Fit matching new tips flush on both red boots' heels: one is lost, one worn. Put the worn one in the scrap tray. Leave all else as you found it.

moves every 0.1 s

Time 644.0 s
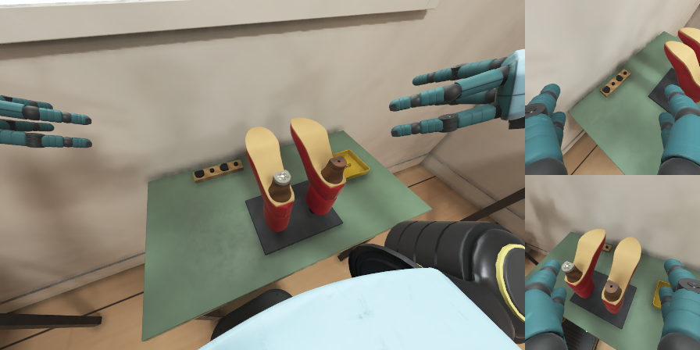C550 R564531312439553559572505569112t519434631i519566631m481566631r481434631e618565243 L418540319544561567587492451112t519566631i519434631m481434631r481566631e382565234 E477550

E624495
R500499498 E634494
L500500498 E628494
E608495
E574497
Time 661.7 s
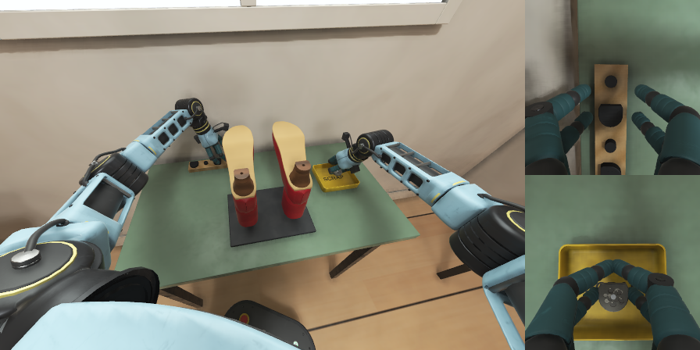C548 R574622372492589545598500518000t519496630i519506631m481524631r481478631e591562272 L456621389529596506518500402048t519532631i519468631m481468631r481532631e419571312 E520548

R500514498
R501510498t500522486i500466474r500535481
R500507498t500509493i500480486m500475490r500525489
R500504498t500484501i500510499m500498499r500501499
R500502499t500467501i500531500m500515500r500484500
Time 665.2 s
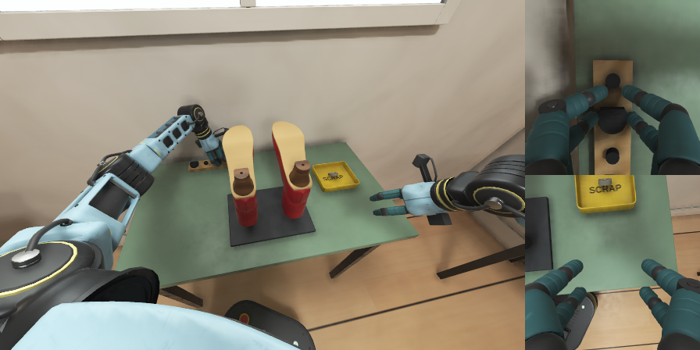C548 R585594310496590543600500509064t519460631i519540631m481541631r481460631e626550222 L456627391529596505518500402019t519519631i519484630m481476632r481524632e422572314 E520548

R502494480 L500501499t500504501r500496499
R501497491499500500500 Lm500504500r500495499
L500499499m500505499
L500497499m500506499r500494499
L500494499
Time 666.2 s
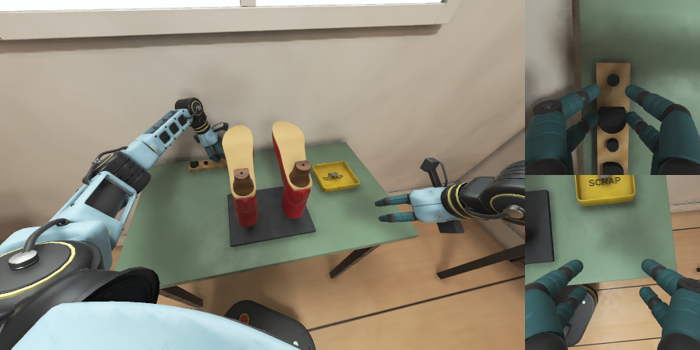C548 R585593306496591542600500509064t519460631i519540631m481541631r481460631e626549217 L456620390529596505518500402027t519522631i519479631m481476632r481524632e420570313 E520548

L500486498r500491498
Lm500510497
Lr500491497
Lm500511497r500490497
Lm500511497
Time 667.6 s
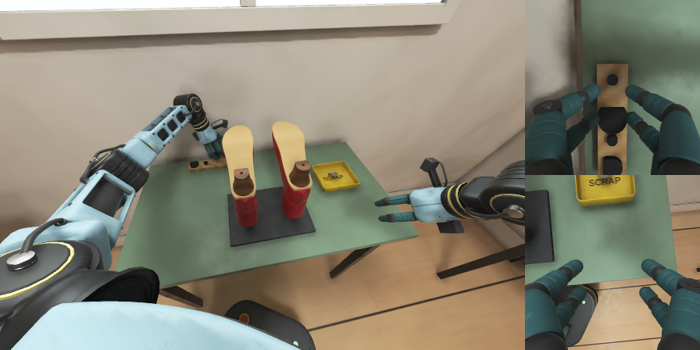C548 R585593306496591542600500509064t519460631i519540631m481541631r481460631e626549217 L456618390529596505518500402027t519522631i519479631m481477631r481524631e420569314 E520548

L499493498500499500500r500485496
L498483495501498499500
L496470488502494496500m500515496
R500499498 L493460480503490493500r500484495
L489454473504485491500
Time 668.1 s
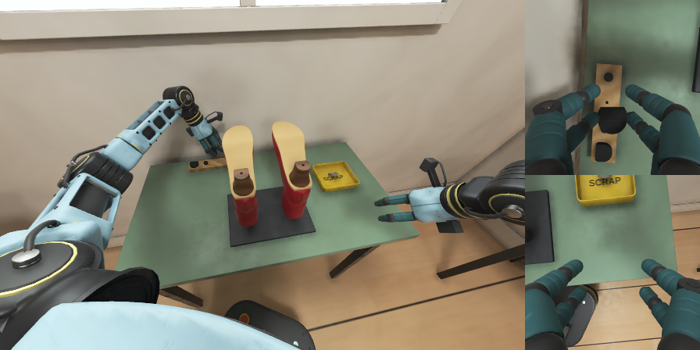C548 R585593306496591542600500509064t519460631i519540631m481541631r481460631e626549217 L454607386533594511527502404027t519522631i519479631m481477631r481524631e412568310 E520548

L486451468505483490500m500516496e453491467
L486449465505482490500r500483495
L486447464504482491500m500517495
L488446464502482494500
L492445464500483496500r500482495
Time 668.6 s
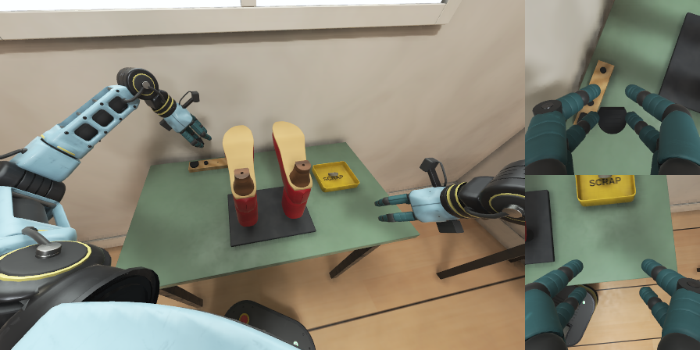C548 R585593307496591542600500509064t519460631i519540631m481541631r481460631e627549218 L448584372538588528553504415027t519522631i519479631m481477632r481523631e392559294 E520548

L500446464497482499500m500518494r500482494
L510448463495481501500
L520453463493481503500
L529460463491481505500m500519494r500481494
L536465463490481506500e533503541
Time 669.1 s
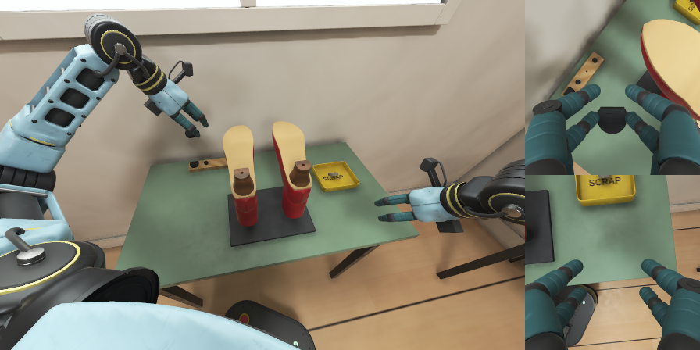C548 R585593307496591542600500509064t519460631i519540631m481541631r481460631e627549218 L454564357528591531573500432027t519522631i519479631m481477632r481523631e392555295 E520548

L541469464490481507500e537491542
Re501500500 L544473464490481507500m500520493e538475538
L546476464489482507500r500480493
L548479464489481506500e536454524
Re500497500 L550481465490481505500e537450518
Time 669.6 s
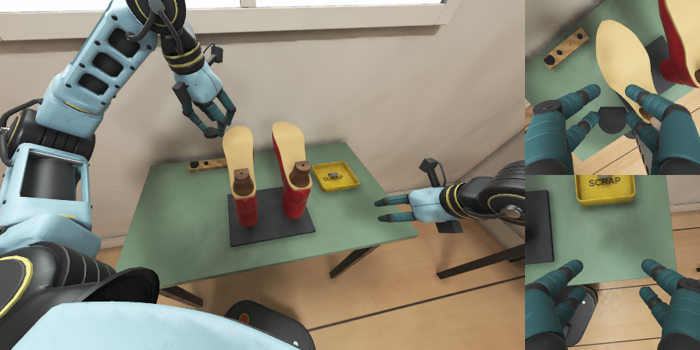C548 R585593307496591542600500509064t519460631i519540631m481541631r481460631e626549218 L475552340509598520591500459027t519522631i519479631m481477632r481523631e408544311 E520548

L553484466491480504500m500521493r500479493e541451514
L555487467492480502500m500521492e543455510
L557492469494480501500e544456505
L559498473497480500500m500522492r500479492e544456499
L560505477501480499500r500478492e545458495
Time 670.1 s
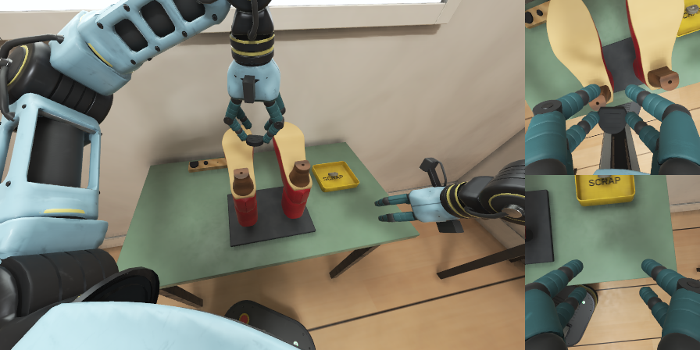C548 R585593306496591542600500509064t519460631i519540631m481541631r481460631e626548218 L497548327501599512599501486027t519522631i519479631m481477631r481523631e427523314 E520548

L561512483505481499500e549468495
L557518489509483499500e550480497
L551524496511485499500r500477492e548490498
L540525501511489499500m500523491
L527524505509493499500r500477491
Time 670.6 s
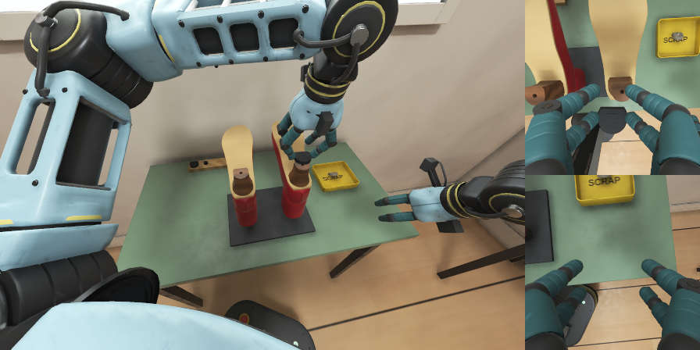C548 R585593307496591542600500509064t519460631i519540631m481541631r481460631e626548218 L523557324495597525599502513027t519522631i519479631m481477631r481523631e448514313 E520548

L514518506506496499500
L505510504r500476491
L501503501502500499500m500524491
hold
hold
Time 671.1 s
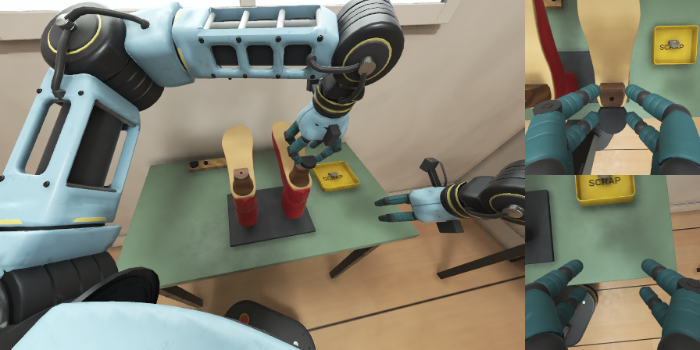C548 R585593306496591542600500509064t519460631i519540631m481541631r481460631e626548218 L526561325495596529599501515027t519522631i519479631m481477631r481523631e452514313 E520548

Lm500524490r500475490
L499500500m500525490
hold
L497500501r500474490
hold
hold
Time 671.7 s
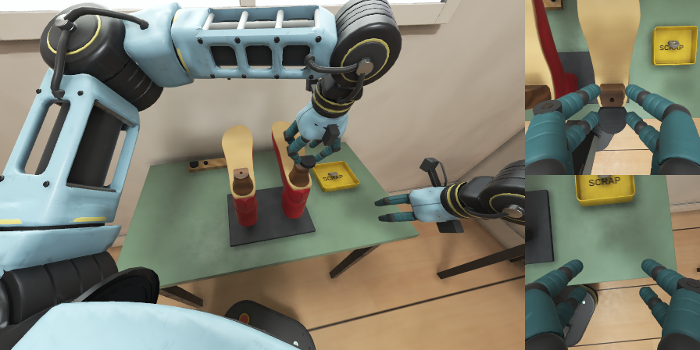C548 R585593306496591542600500509064t519460631i519540631m481541631r481460631e626548218 L525561326495596529599500515027t519522631i519479631m481477631r481523631e452515313 E520548

Lm500526489r500474489
Lr500473489
hold
L498500500
L497502505500498500500m500527489
L496503510500496499500
L496504512r500472488
L496505509
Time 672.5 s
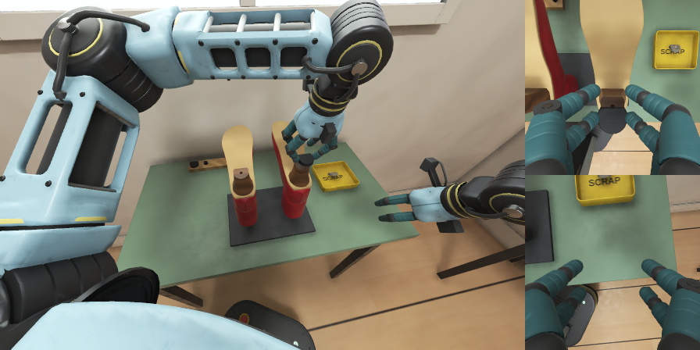C548 R585593307496591542600500509064t519460631i519540631m481541631r481460631e626548218 L525562328495596529598500518027t519522631i519479631m481477631r481523631e451516314 E520548

L497505505500500500500m500527488
L498504501m500528488
L499504500r500471488
L499504499
L499504500
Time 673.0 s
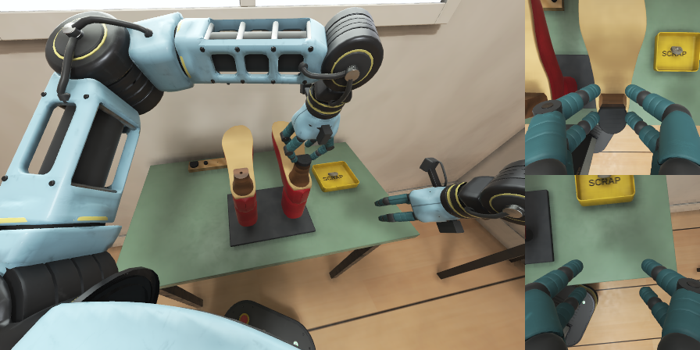C548 R585593306496591542600500509064t519460631i519540631m481541631r481460631e626548218 L524564330495596529598500518027t519522631i519479631m481477631r481523631e451517314 E520548

L499504499r500471487
Lm500529488r500470487
hold
Lm500529487
L499502500
